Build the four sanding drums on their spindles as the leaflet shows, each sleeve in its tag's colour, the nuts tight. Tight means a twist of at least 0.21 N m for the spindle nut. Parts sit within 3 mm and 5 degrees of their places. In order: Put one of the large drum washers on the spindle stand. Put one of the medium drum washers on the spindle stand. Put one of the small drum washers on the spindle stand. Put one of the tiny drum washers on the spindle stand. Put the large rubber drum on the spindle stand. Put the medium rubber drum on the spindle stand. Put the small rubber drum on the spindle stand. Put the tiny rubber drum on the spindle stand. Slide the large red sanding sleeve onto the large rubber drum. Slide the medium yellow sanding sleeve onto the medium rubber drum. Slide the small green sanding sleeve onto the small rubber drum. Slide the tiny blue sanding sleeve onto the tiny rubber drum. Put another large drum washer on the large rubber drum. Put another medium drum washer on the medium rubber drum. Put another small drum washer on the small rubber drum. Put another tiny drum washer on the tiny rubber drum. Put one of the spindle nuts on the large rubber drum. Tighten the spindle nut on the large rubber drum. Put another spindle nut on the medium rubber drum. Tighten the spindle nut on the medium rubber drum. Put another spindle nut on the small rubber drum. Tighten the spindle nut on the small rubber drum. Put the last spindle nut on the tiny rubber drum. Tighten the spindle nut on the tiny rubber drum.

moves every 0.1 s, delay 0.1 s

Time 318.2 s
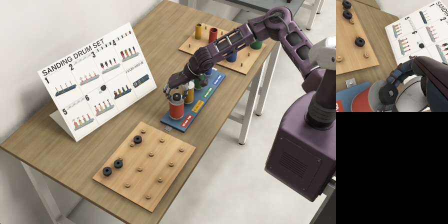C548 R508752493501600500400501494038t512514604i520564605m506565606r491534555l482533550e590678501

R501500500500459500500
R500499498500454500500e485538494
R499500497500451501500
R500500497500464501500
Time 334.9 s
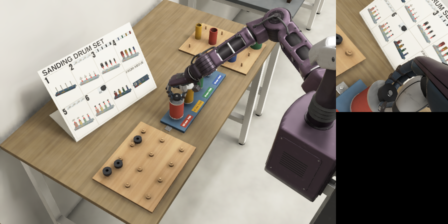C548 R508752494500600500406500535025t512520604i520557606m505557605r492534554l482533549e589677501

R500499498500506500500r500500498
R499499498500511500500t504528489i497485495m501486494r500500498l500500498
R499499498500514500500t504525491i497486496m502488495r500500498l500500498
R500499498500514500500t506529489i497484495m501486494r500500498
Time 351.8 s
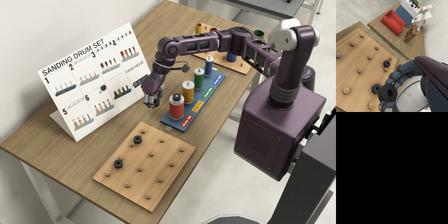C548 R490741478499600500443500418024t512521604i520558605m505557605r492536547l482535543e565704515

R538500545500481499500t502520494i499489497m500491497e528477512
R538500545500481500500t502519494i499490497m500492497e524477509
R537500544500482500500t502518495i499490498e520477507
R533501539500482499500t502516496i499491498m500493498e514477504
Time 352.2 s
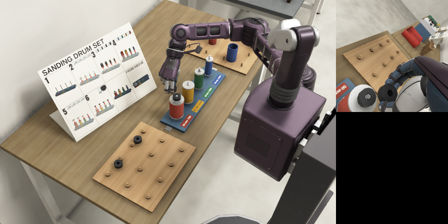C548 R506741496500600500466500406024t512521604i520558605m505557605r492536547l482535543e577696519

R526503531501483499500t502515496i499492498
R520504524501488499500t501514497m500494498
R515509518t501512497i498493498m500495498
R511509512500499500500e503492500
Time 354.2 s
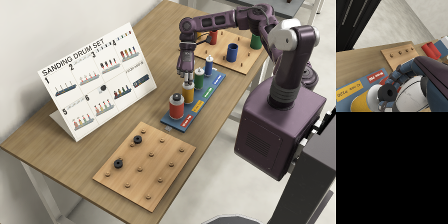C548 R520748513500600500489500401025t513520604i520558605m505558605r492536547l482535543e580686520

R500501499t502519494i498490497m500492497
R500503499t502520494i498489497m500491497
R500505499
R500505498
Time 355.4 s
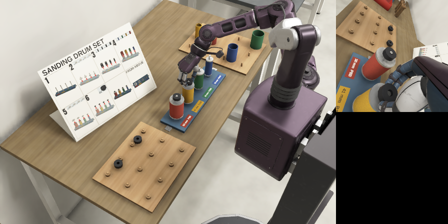C548 R520751513501600501415501447024t512521604i520558605m505557605r492536547l482535543e598681521

R500501499500530500500e497473495
R500501499500527500500e498485497
R500502498499528499500e507508501
R500502497500534500500e515531504
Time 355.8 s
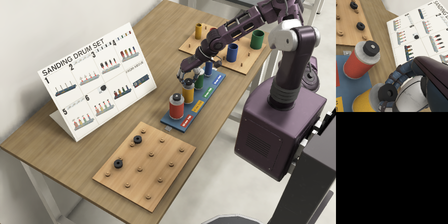C548 R520751513500600500400501491024t512521604i520558605m505557605r492536547l482535543e599671519

R500501499500542500500
R500501500501548500500
R500501500501552500500
R500501499501554500500e466507502
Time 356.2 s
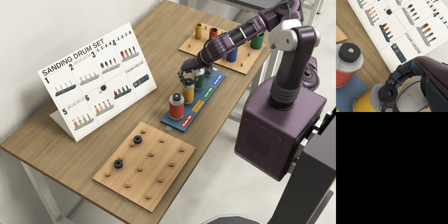C548 R520751513501600499410501543024t511521604i520558605m505558605r492536547l482535543e601681521

R500501499500553500500e455495499
R500502499500554499500e442478493
R500501499501553499500e435461484
R500500499502538499500e450466483
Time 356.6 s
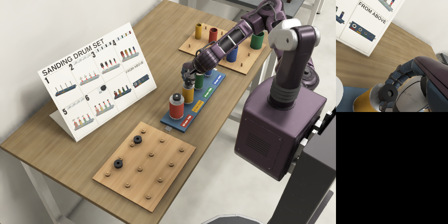C548 R520751513499600499463501593024t511521604i520557605m505558605r492536547l482535543e584679521

hold
R501500500500504499500
hold
Rt505520494
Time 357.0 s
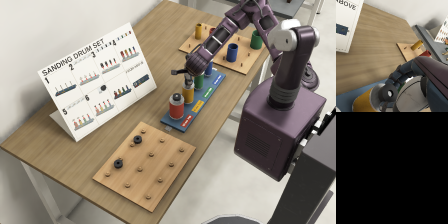C548 R520751513499600500495500600024t511521604i520557605m505558605r492536547l482535543e572671516

R500501499t502513497i499494498m500495498
Rt500502500i500499500m500499500
Rt499498500i500502500m500502500
Rt499496500i500504500m500504500
Rt500494500i500506500m500506500r500499501l500499501
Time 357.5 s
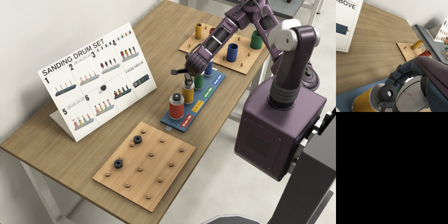C548 R520751513500600500495500600027t512519604i520558605m505558605r492536547l482535543e572671516

Ri500506500m500506500r500500503l500500502
Rt501497500i500503500m500503500r500499504l500499503
Rl501498505
R500499499500492500500t501500500r500498504e503495499
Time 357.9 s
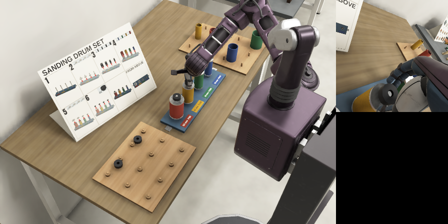C548 R520751513500600500495500600039t512514604i520565605m505565605r492536550l481535545e571671516

R500499499500473500500l500500502
R500499498500455500500r500499503l500500502
R501500497499446500500e555516513
R501499498500444500500r500500502e565530513
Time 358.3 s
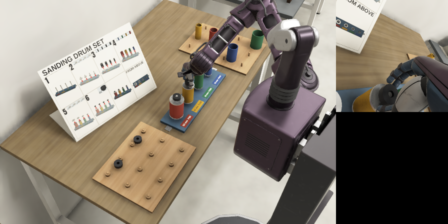C548 R520751513500600500463500593039t513513604i520565605m505565605r492534554l482534549e578669518

R501499500500445501500e560534507
R500499500500448501500e546520502
R499499499500454501500
R499499499500460501500
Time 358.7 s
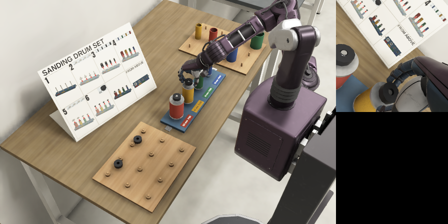C548 R520751513501600499409501542039t513513604i520565605m505565605r492534555l482533550e600679521

R499499499500465501500
R499498500500468501500e497494499
R499498501500469500500
R500500499500470500500
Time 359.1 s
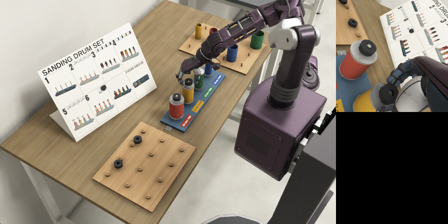C548 R520751513501600500400501492039t513513604i520565605m505565605r492534556l482533550e601675520

R500500498500465500500
R500500498500456500500
R499499498499450500500e476517502
R499499498499447501500
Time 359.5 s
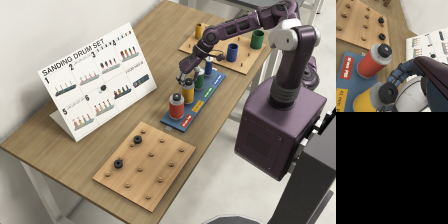C548 R520751514501600501412501453039t513513604i520565605m505565605r492534556l482533550e599683521

R499499498500445501500
R500500498500445500500e452506496
R500500498500454500500
R499499499501475499500
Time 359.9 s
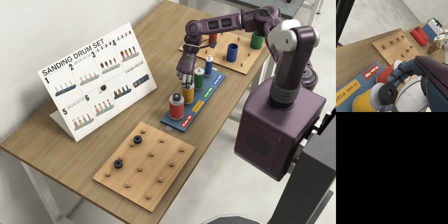C548 R520751513500600499476499403039t513514604i520565605m505565605r492534556l482533550e583688521

R500500499501492499500
hold
R501500499
Rt500505500i500496500m500495500
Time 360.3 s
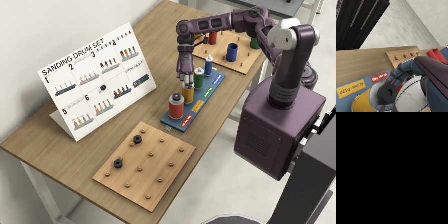C548 R520751513500600499498499400039t513514604i520565605m505565605r492534556l482533550e577688520

Ri500495500
Rt500505500m500495500
Rt500504500i500495500m500495500
Rt500504500i500496500m500496500
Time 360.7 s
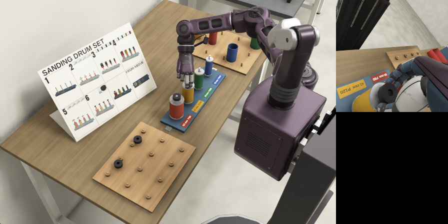C548 R520751513500600500498500400030t513518604i520560605m505560605r492534556l482533550e577688520

Rt500502500i500499500m500499500
Rt501510498i499496499m500496498r500500499l500500499
Rt502518495i499493498m500493497r500500497l500500498
R500499499500502500500t502521493i499490497m500491496l501500498
R501499499500518500500t502521493i499489497m500489496l501500498
R501499498501538500500t502520494r500500498l501501498
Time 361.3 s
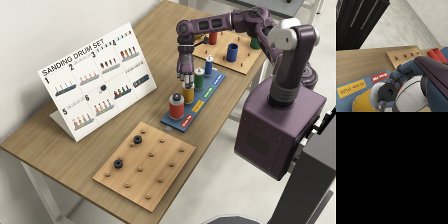C548 R520751514500600500497500400025t513521604i520559605m505558605r492534553l482533548e577688520

R501499498501550500500r500500498
R501499499500554501500r500500498l500500498
R501499499500554501500
R500500499500553500500r500500498l500500498e527475498
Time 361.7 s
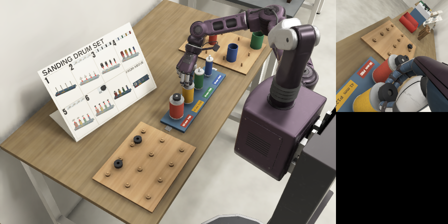C548 R520751514501600500441501419025t512521604i520558605m506558605r492534551l482534546e593687522

R500499498500544500500
R500499498500534501500
R500500498500529501500t504520494r500501498l500501498
R500499498500528500500e497480496
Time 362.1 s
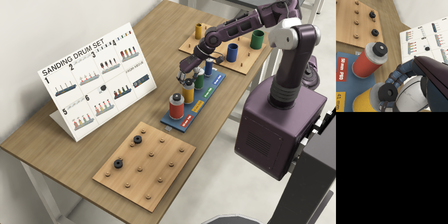C548 R520751514501600500405501469024t512521604i520558605m506557605r492534549l482534544e600678521

R500499497500529499500e505499499
R500500497500530500500e512520502
R500499498500532500500t505521494r499501499e512530503
R500499499500538500500
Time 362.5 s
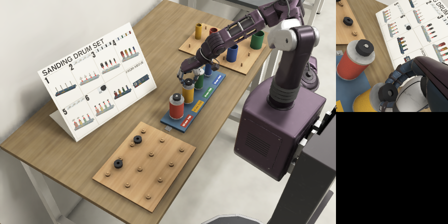C548 R520751513501600500400501503025t511521604i520558605m506557605r492534548l482535543e602677520

R500500499500546500500
R500499498501551500500
R499499498501553500500e460502501
R499500498500554500500e447486497
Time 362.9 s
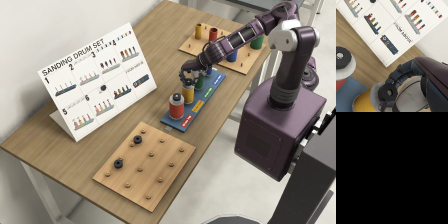C548 R520751513500600499422501563025t512521604i520558605m506557605r491535547l482535543e598684521

R499500497500554499500e437467490
R499499498501541499500e449466488
R499499499501522499500
hold
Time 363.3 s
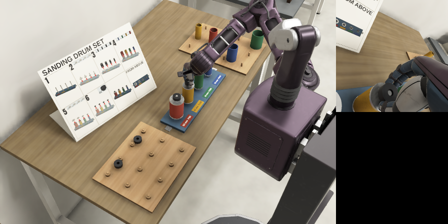C548 R520751513499600499479501598025t512521604i520558605m506557605r491535547l482535543e578675519

Rt506521494r500501500
hold
R499499499t504515496i499493498m499493498
Rt501505499i500498499m500498499r500499500
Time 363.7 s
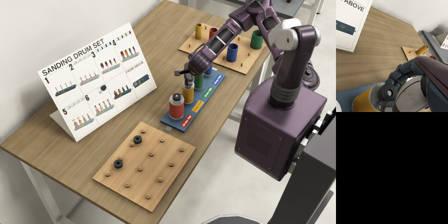C548 R520751513500600500485500599025t513520604i520558605m506557605r491536547l482535543e576674518

Rt499499500i500501500m500501500r500499500
Rt499497500i500503500m501504500
Rt500494500i500505500m500505500
Rt501494500i500507500m500507500r500498502l501498502
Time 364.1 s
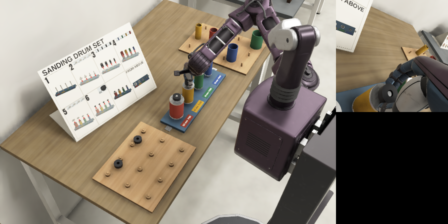C548 R520751513500600500485500599030t511518605i520560605m506560605r491535547l482535543e576674518

Rt501496500i500503500m500504500r500499505l500499504
Rt501499500m500502500
R501500499501495500500r500500503l500500502e500494498
R500500499500478500500r500500502l500499504
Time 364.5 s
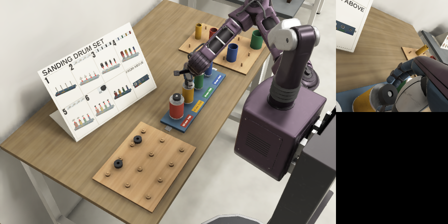C548 R520751513500600500485500599039t512513605i520565605m506565605r492534551l482534546e575674518

R500499498500459500500r500500502
R501499498500449500500e553517510
R501499498500447500500r500500502e560531509
R501500500500448500500e553529504
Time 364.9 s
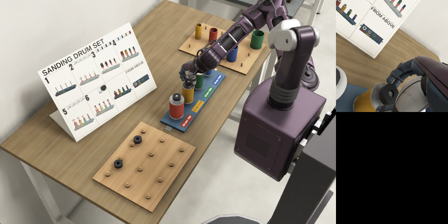C548 R520751513501600500435501576039t513514605i520564605m506565605r492534554l482533550e587674520

R500500500500450501500e540515500
R499499499500455501500r500500501
R500499499500460501500
R500499500500463501500e503492499
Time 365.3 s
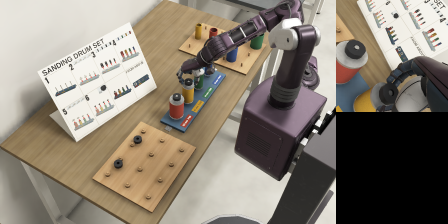C548 R520751513501600500402501519039t513514605i520564605m506565605r492534555l482533550e603681521

R499499500500466501500e501502500
R499499500500467500500e502516501
R499500499500466500500e500526502
R500499498499459500500
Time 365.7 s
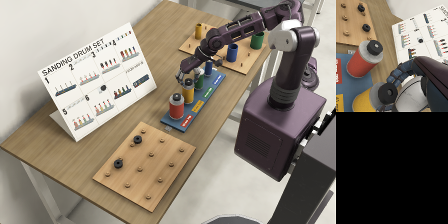C548 R520751514501600500404501472039t513514605i520564605m506565605r492534555l482533550e603682521

R500499498499452500500
R499500498500447500500
R499500498500446501500e461508500
R499500498500447500500e454500498
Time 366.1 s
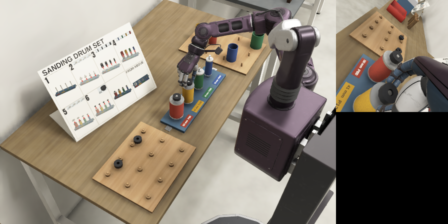C548 R520751514500600500441500419039t513514605i520564605m506565605r492534555l482533550e595690522

R500500498500448500500e451491495
R500499499500463500500
R500498499501482500500
hold
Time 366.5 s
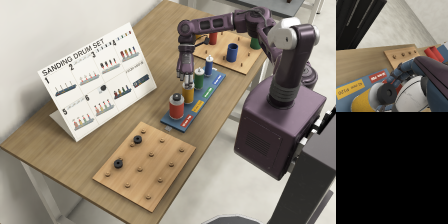C548 R520751513499600499495499400039t513514605i520564605m506565605r492534555l482533550e579689520

hold
Re497496499
hold
hold
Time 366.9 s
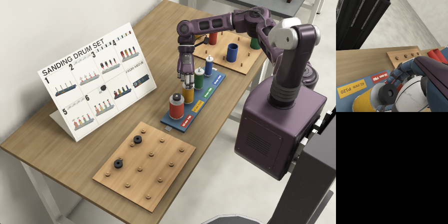C548 R520751513500600500499500400039t513514605i520564605m506565605r492534555l482533550e578688520

hold
Rt500505500i500496500m500495500l501500500
hold
Rt500505500i500496500m500495500
Rt500505500i500496500m500495500
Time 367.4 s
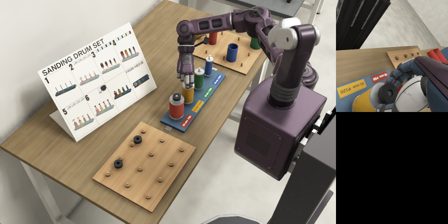C548 R520751513500600500499500400032t513517605i520561605m506561605r492534555l482533550e577688520

Rt500505500i500496500m500496500
Rt500499500m499500500
Rt500506499i500499500m500497499
Rt501515496i499495499m500494498r500500498l500500498
Rt502523493i499492498m500490496
Ri499491497r500500497l501500498
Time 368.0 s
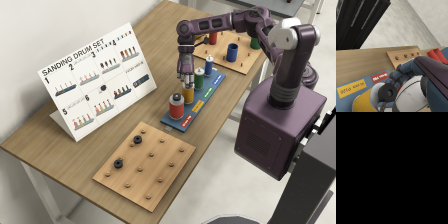C548 R520751513500600500499500400027t513519605i520559605m505558605r492534555l482533550e577688520

R500499498500508500500i499490497m499489496l501500498
R500499498500527500500r500500498
R500499499500544500500t500516496i499493499m500491498r500500498l500500498
R500499499500552500500t500515496i499494499m500492498r500500498l500500498
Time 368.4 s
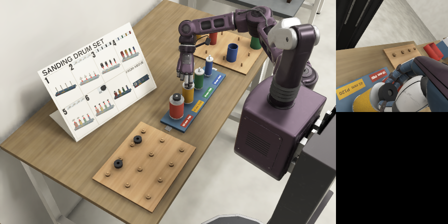C548 R520751513500600500483500401025t513521604i520558605m505558605r492533552l483533547e581688521

R500499499500553500500t501516496i499493499r500500498
R500500499500553500500t502518495i498492498m499490496r500500498l500501498e534477498
R500500499500549500500t502520494i498491498m499489496r500500498
R500499499500539500500t502521493i498490497m500489496r500501498
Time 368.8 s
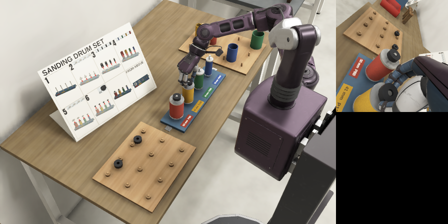C548 R520751513501600500422501438025t512520604i520558605m505558605r492533550l482533545e597684521

R499500499500530501500l500501499
R499500499500526500500t502519495i499491498
R500500499500526500500t502515497i499494499m499492498r500501499e496480497
R500500498500527499500t502515496l500501499e504499500
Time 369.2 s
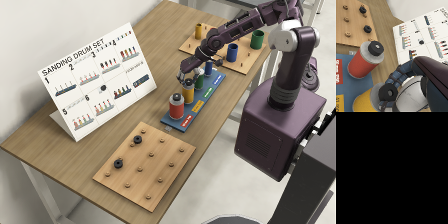C548 R520751513500600500402500480025t512521604i520558605m506558605r492534548l482534543e599674520

R500500498500528500500e513521503
R500500499500529500500t503517495i499493498m500490497r499501499e515531504
R500500500500534500500t504520494i499491498m500489496
R500500500501543500500t504521493i499490497m500488495
